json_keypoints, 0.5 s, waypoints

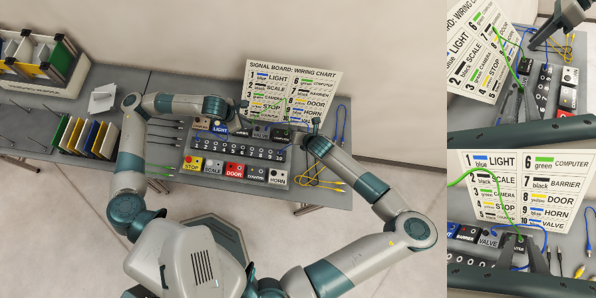R 707 -99 149, 49 37 -79, 43 -89 -16, 28. L 611 85 201, 41 -41 -82, -71 -71 0, 13. Base. Camera 150 -53 1157, 30 17 -94, 49 -87 0
{"right": {"points": [648.0, -143.6, 243.4, 696.4, -77.2, 152.7, 716.9, -120.3, 145.0]}, "left": {"points": [562.2, 133.3, 298.8, 599.5, 73.1, 200.6, 622.6, 96.1, 200.7]}, "base": [0.0, 0.0, 0.000]}

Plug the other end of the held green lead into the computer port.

{"right": {"points": [627.0, -151.2, 322.4, 707.4, -107.4, 241.2, 688.9, -145.0, 217.0]}, "left": {"points": [506.4, 133.9, 215.5, 547.3, 77.8, 117.1, 561.8, 92.2, 117.0]}, "base": [0.1, 0.1, 0.000]}
